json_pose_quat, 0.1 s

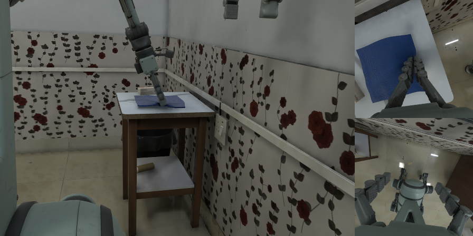R 479 54 777, 0 0 -100, 0 -100 0, 116. L 465 610 508, 36 -5 -93, -14 -99 0, 3. Camera 246 -413 761, 25 92 -29, 97 -25 5
{"right": {"position": [0.479, 0.054, 0.777], "rotation": [0.000, -1.000, 0.000, 0.000], "gripper": 0.116}, "left": {"position": [0.465, 0.610, 0.508], "rotation": [0.013, 0.980, -0.068, 0.186], "gripper": 0.003}}

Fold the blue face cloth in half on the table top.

{"left": {"position": [0.466, 0.614, 0.513], "rotation": [0.009, 0.980, -0.069, 0.184], "gripper": 0.000}}
